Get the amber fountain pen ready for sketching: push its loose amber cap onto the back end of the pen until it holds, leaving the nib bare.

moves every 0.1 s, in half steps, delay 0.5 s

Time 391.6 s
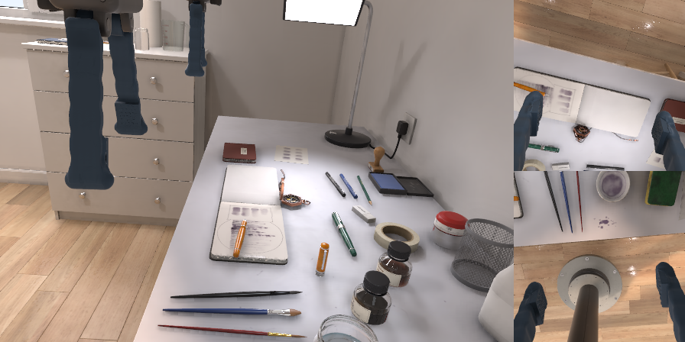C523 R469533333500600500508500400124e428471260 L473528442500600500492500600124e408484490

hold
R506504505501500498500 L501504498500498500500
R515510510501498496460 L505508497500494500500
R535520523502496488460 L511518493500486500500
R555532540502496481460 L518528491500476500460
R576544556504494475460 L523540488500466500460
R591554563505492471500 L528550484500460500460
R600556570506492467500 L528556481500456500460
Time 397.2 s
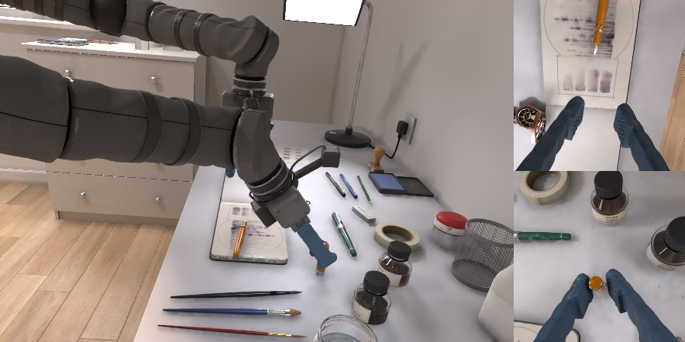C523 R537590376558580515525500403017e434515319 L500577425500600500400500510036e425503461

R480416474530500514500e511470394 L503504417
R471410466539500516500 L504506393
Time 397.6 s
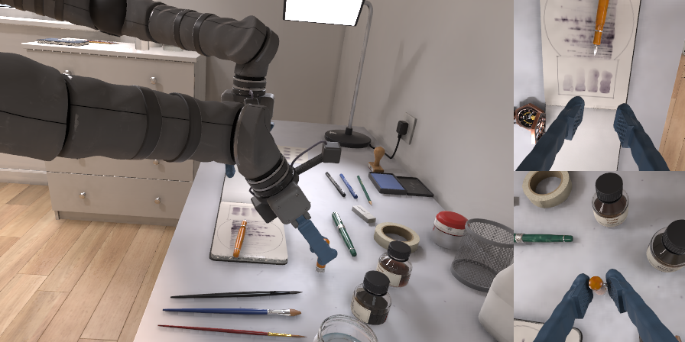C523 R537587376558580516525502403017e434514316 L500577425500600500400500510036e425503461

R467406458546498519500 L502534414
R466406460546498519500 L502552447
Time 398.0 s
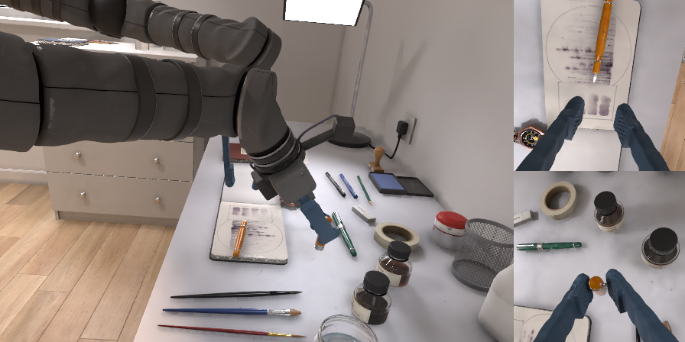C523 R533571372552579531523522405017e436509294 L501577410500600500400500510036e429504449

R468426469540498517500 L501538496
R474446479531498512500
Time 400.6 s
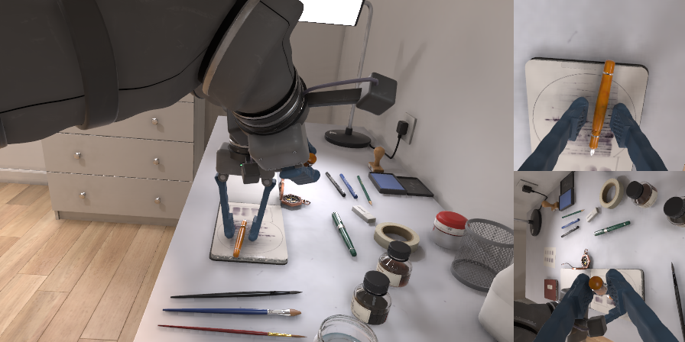C523 R520543361536562569514570430017e429510268 L501594395500600500400500510027e430512435

L500508500
L500500500
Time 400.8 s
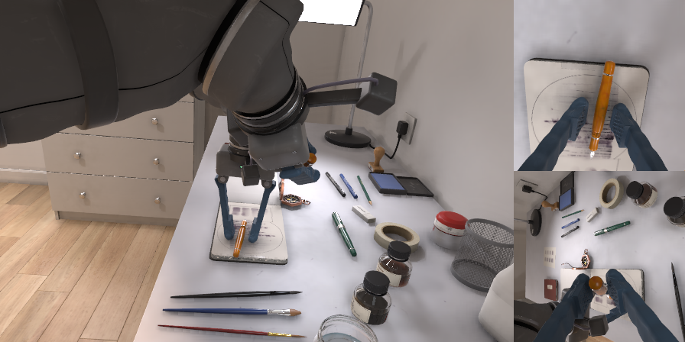C523 R520543361536562569514570430017e429510268 L501595395500600500400500510027e430512435

hold
hold
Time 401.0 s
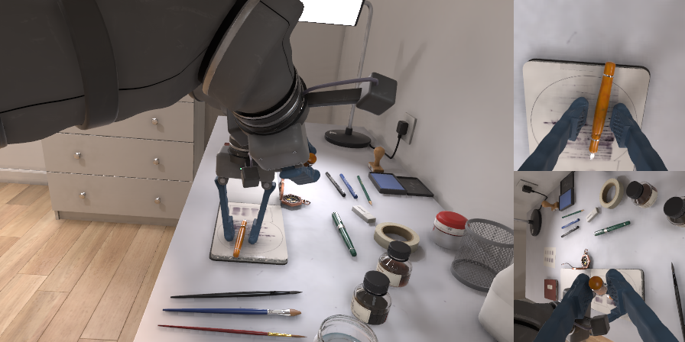C523 R520543361536562569514570430017e429510268 L501596395500600500400500510027e430513434

hold
hold
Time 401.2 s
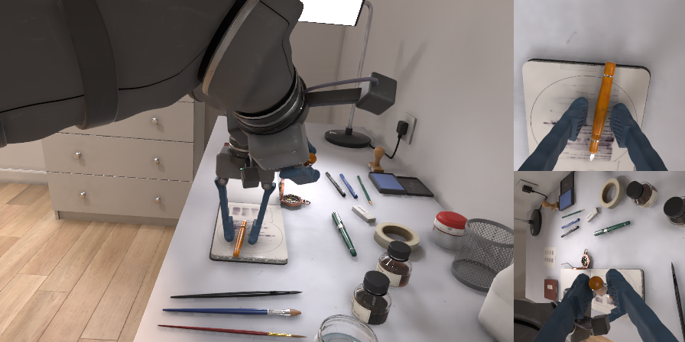C523 R520543361536562569514570430017e429510268 L501596395500600500400500510027e430513434

hold
L500500500500500500473
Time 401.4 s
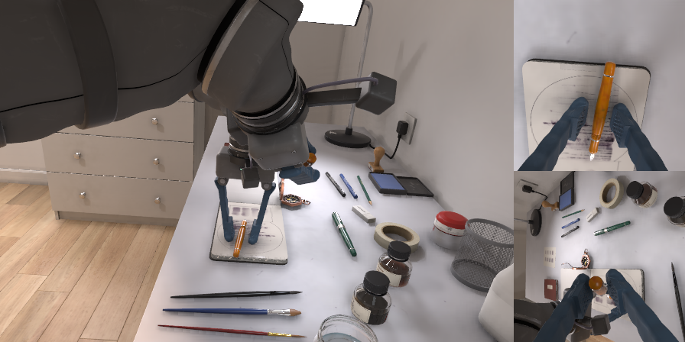C523 R520543361536562569514570430017e429510268 L501596395500600500400500510027e430513434

hold
hold
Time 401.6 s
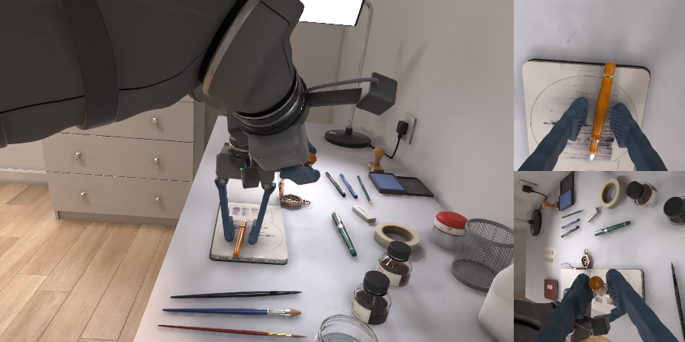C523 R520543361536562569514570430017e429510268 L501596395500600500400500510027e430513434

hold
hold
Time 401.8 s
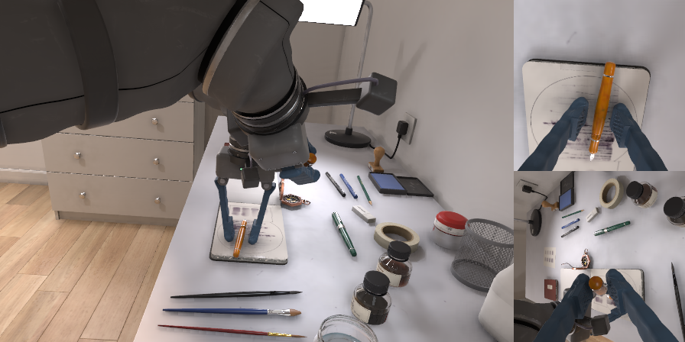C523 R520543361536562569514570430017e429510268 L501596395500600500400500510027e430513434

hold
hold
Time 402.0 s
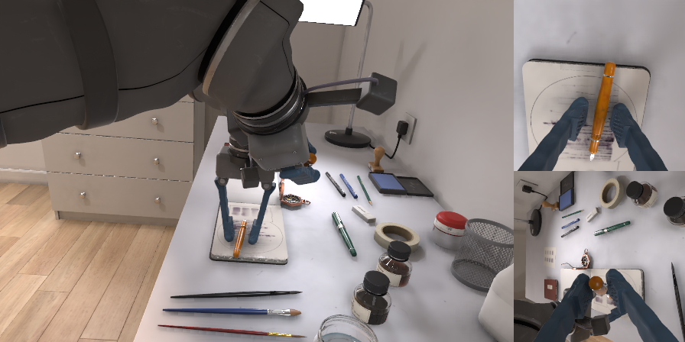C523 R520543361536562569514570430017e429510268 L501596395500600500400500510027e430513434

hold
L500492500
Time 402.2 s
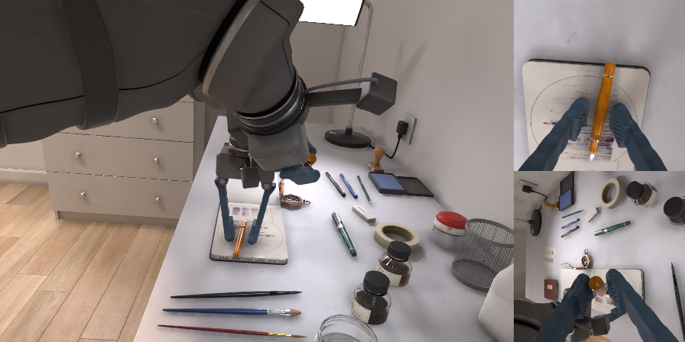C523 R520543361536562569514570430017e429510268 L501596395500600500400500510018e430513434

L501482498497500500500
L504464498492496501500
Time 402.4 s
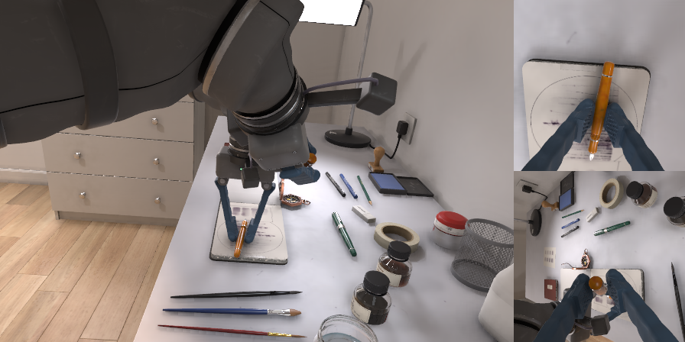C523 R520543361536562569514570430017e429510268 L501596395500600500400500510012e430513434

L507452495486494501500
L509444489477490502500
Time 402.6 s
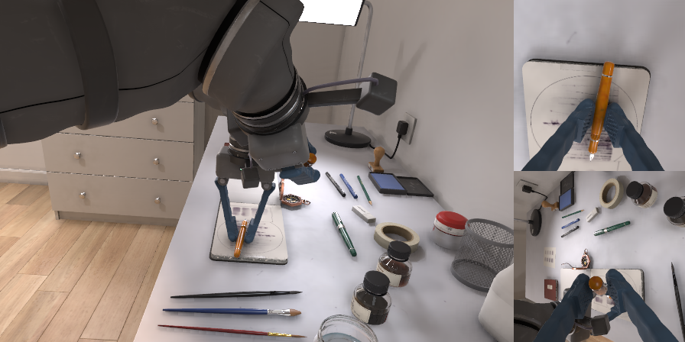C523 R520543361536562569514570430017e429510268 L501596395500600500400500510012e430513434

L510444485471488505500
L511452480465484505500
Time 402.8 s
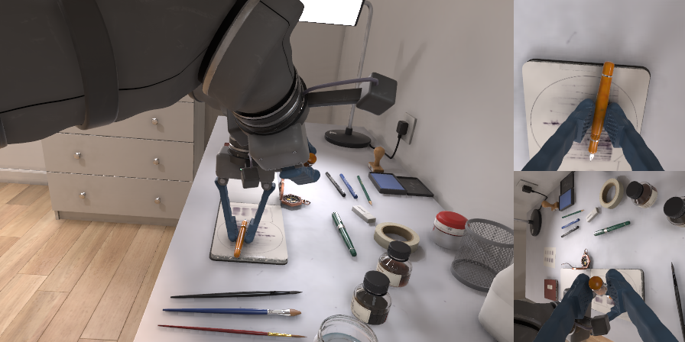C523 R520543361536562569514570430017e429510268 L501595395500600500400500510012e430512435

L510460478461482504500
L512466476458480504500
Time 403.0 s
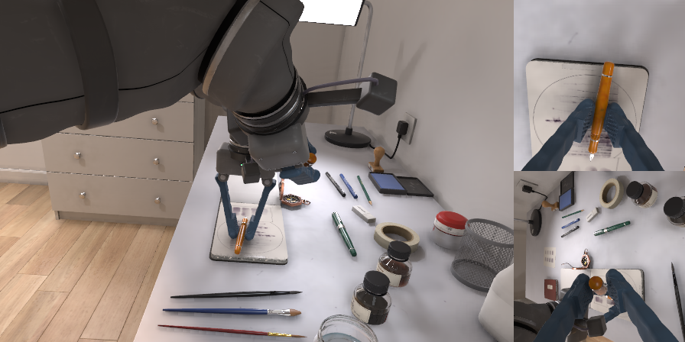C523 R520543361536562569514570430017e429510268 L502593395500600499400500509012e430512436

L513468477456480503500
L515468479456480503500
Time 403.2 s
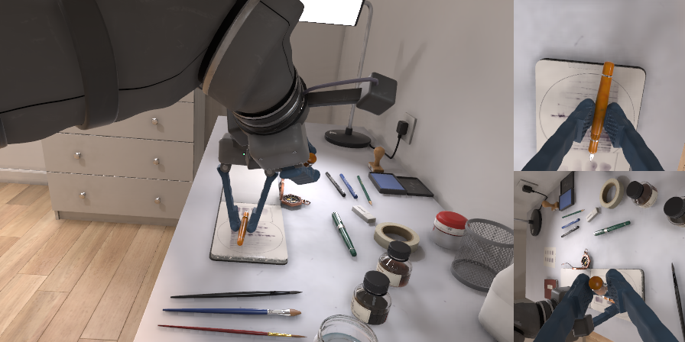C523 R520543361536562569514570430017e429510268 L502588394500600493400501507012e430510438

L515470479456480503500
L516468477458480504500
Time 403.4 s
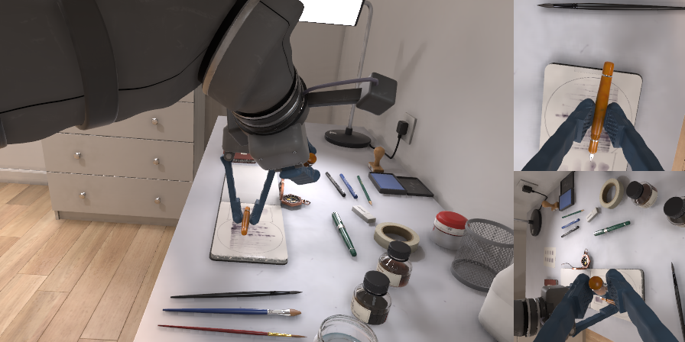C523 R520543361536562569514570430017e429510268 L503584393499599483400500502012e430509441

L518466478458480504500
L517464475459482503500
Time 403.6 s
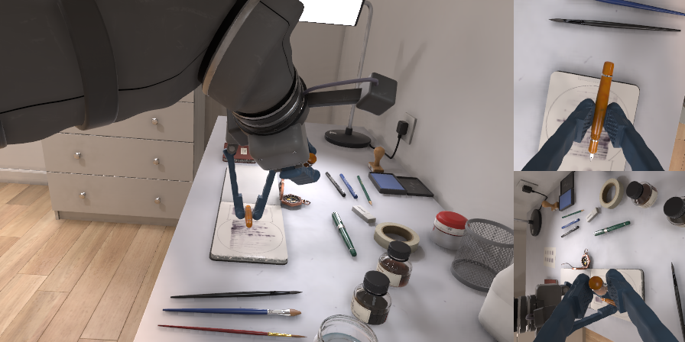C523 R520543361536562569514570430017e429510268 L504581391499596472400498497012e429510444

L519464477462482503500
L517464475469486503500
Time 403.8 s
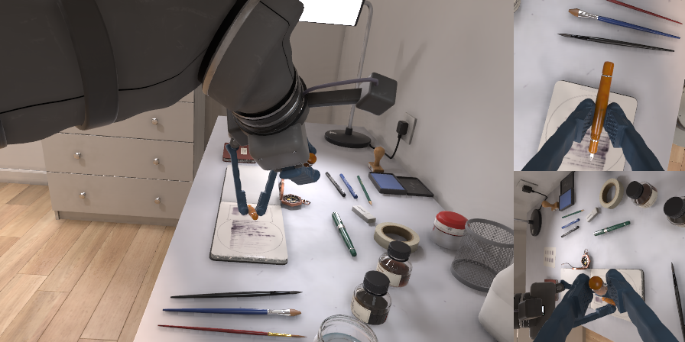C523 R520543361536562569514570430017e429510268 L506578388501590457401496490012e427512447

L517464473477488502500
L514466473486494501500
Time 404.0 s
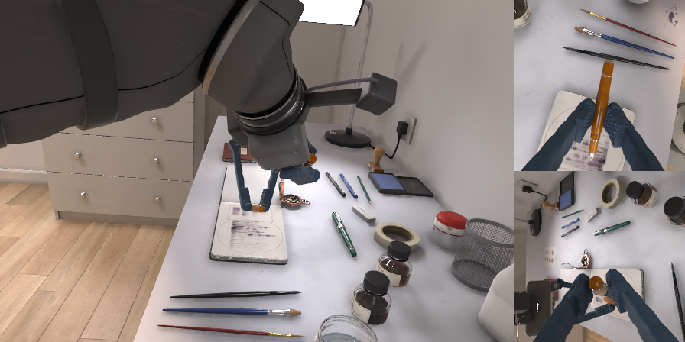C523 R520543361536562569514570430017e429510268 L507576387502586449401494486012e427513448

L512472476493496499500
L509478482
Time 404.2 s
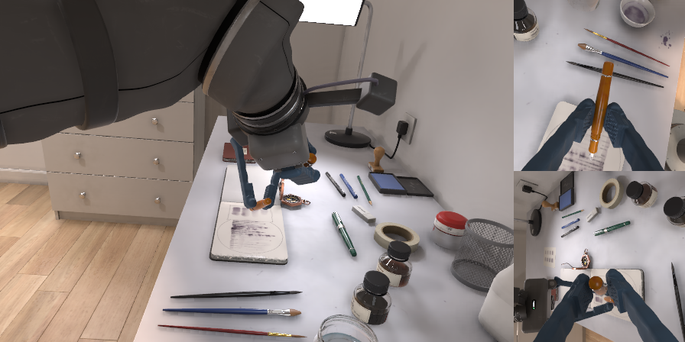C523 R520543361536562569514570430017e429510268 L508572384505577437402490480012e425516450

L506484487
L502490491
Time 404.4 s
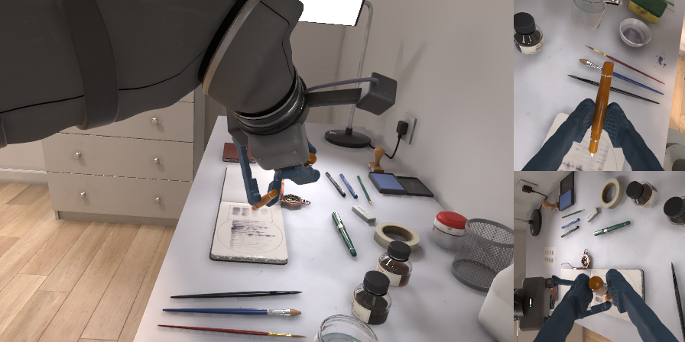C523 R520543361536562569514570430017e429510268 L510570383507572431403488478012e425516450

L501496496
hold
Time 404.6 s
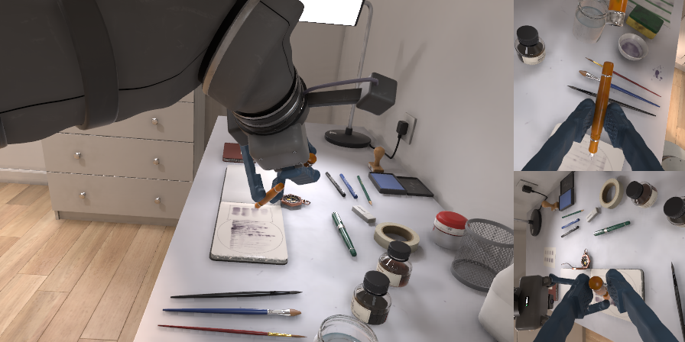C523 R520543361536562569514570430017e429510268 L511566380508569428404486476012e426516449

hold
R500502500
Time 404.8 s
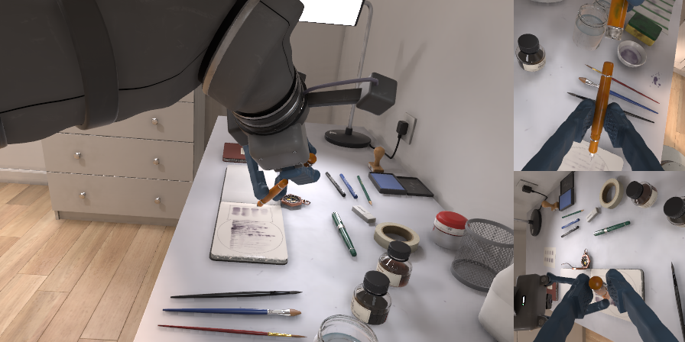C523 R520543361536562569514570430017e429510268 L512565379509568427404486475012e426515448

R499504502499498502500
R495510506
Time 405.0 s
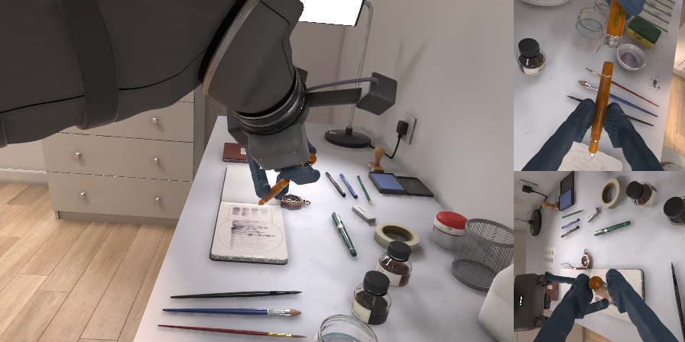C523 R520543361536562569514570430017e429510268 L512563378509568427404486475012e426515448

R493514512
R493516515
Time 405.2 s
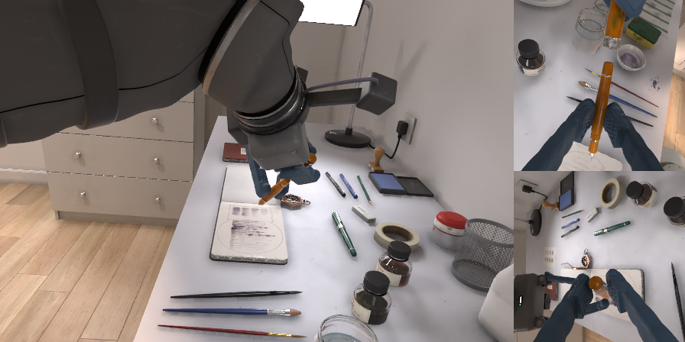C523 R520543361536562569514570430017e429510268 L512563378509568427404486475012e426515448

R495516516
R496516515
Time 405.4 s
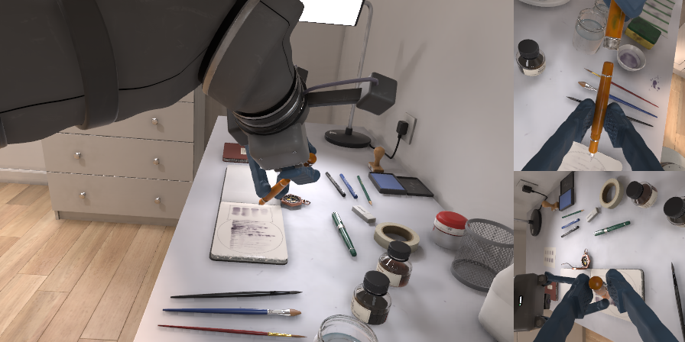C523 R520543361536562569514570430017e429510268 L512563378509568427404486475012e426515448

R493518518
R489526527
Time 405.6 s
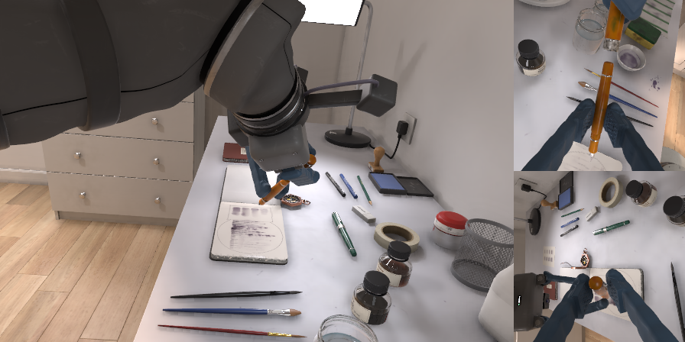C523 R520544361535563569514570430017e429510268 L512563378509568427404486475012e426515448

R487532536
R489528530
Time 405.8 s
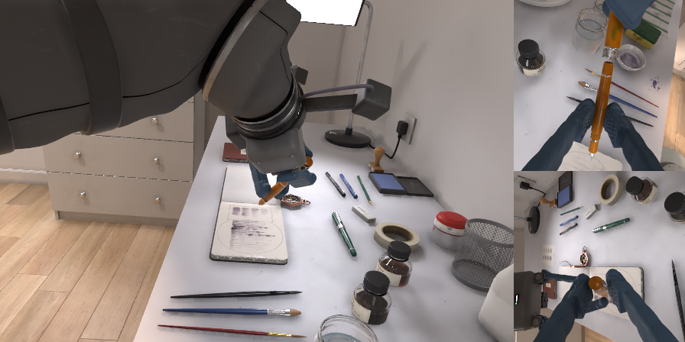C523 R519545362535563569514570430017e429511269 L512563378509568427404486475012e426515448

hold
hold
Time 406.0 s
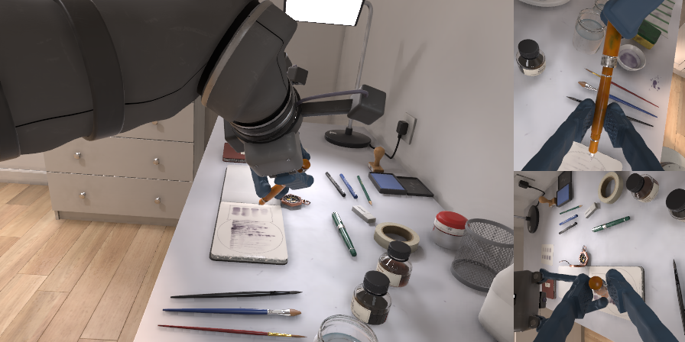C523 R519547364535563569514570430017e429511269 L512563378509568427404486475012e426515448

hold
R498504506
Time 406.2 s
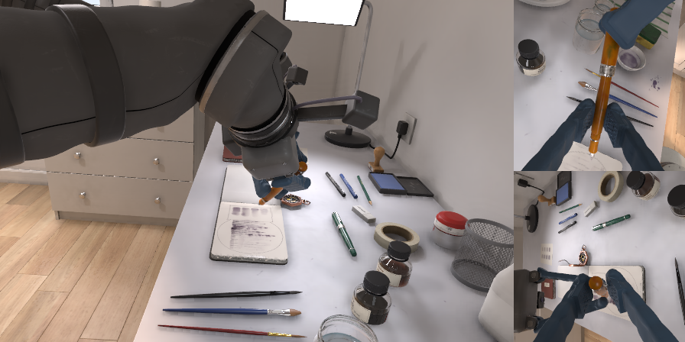C523 R518549366535563569514570430017e429513271 L512563378509568427404486475012e426515448

R497502503500498500527
hold
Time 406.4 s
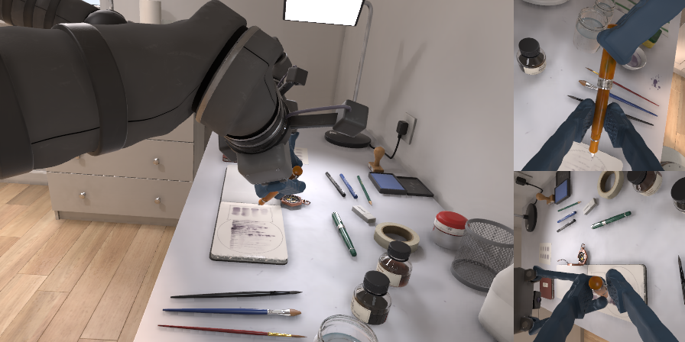C523 R518551368535563569514570430017e429514271 L512564379509568427404486475012e426515448

hold
hold
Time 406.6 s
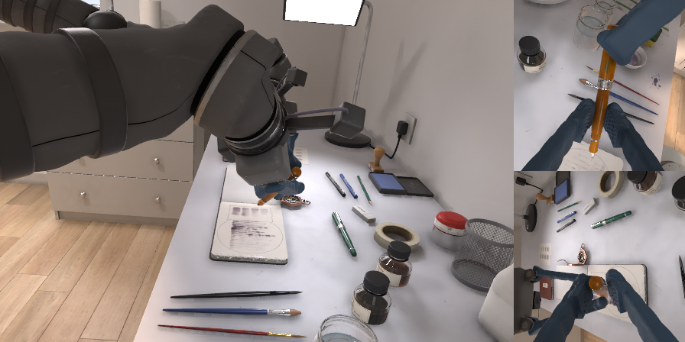C523 R517551368536563569514570430017e429514271 L512564379509568427404486475012e426515448

hold
hold
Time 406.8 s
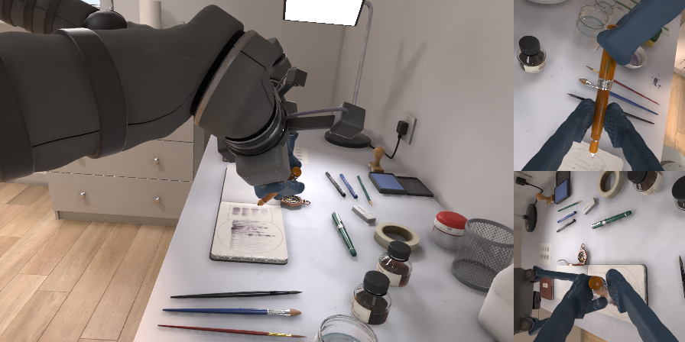C523 R517551368535563569514570430017e429514271 L512564379509568428404486475012e426515448

R501498498
R501494493
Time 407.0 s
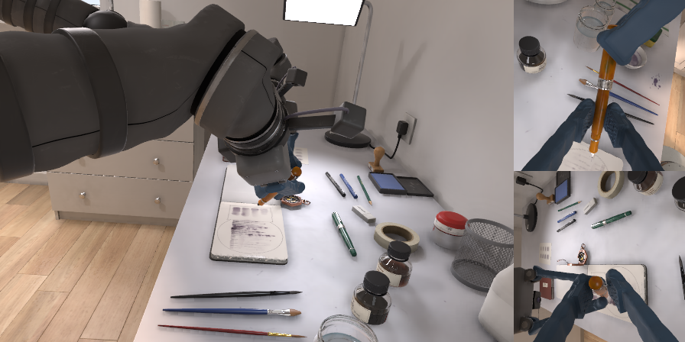C523 R518551368535563569514570430017e429514271 L512564379509568427404486475012e426515448

R497486485
R495472471
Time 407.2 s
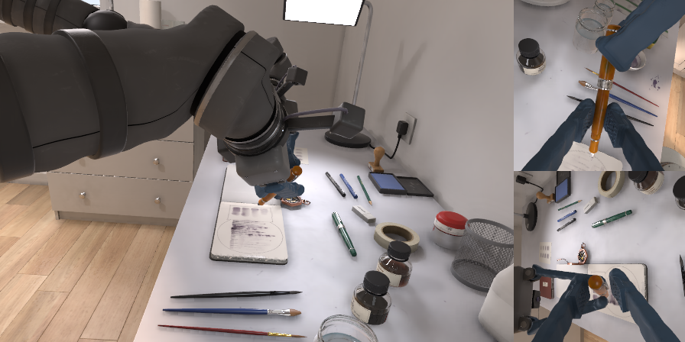C523 R517552369535563569514570430044e429514272 L512563378509568427404486475012e426515448

R493458458
R491438444 L496504505504502501500
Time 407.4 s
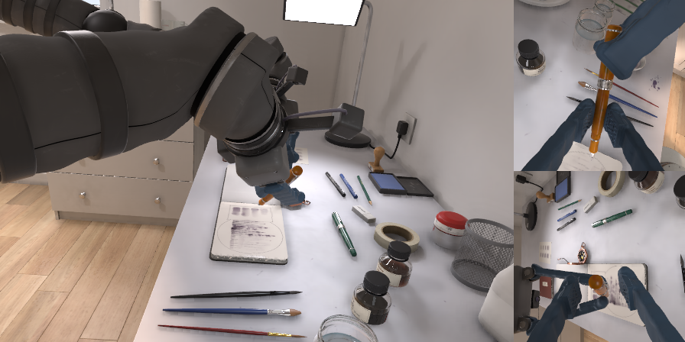C523 R517552369535563569514570430044e429514272 L512563378509568427404486475012e426515448

R489422434 L494512511511506499500
R488412432 L491524521520512498500
